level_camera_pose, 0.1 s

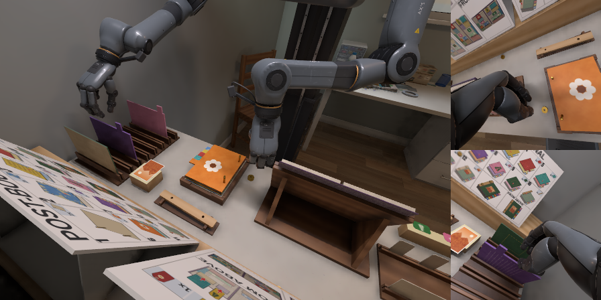R -341 322 545, -3 100 -6, -47 -7 -88, 18, tips 16 30 123, 25 64 124, 6 64 125, -13 40 67. L 113 372 436, 9 90 43, 0 -43 90, 10, tips 17 -33 124, 25 -60 124, 6 -61 125, -14 -61 121. Base. Camera 513, 5 64 77, 100 -8 0
R415581386497600494453493412018t500500500i500500500m500500500r500500500 L528593359509590543500457590010t500500500i500500500m500500500r500500500 B500500500

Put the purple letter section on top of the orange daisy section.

R415582386497600494452493412018t500499500m500500499 L528593359509590543500457590011m500501499
